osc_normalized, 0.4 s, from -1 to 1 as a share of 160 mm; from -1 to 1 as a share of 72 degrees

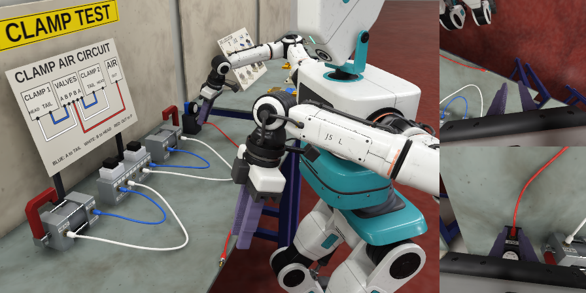R 361 -568 60, 29 -22 -93, 60 80 0, 30. L 438 320 192, 24 0 -97, 0 100 0, 30. Base. Camera 582 867 677, -18 -87 -46, -98 22 -4

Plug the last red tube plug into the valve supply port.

[-0.043, 0.262, 0.232, 0.002, 0.002, 0.065, 0.53, 0.000, 0.000, 0.000, 0.000, 0.000, 0.000, 0.53, 0.000, 0.000, 0.000]
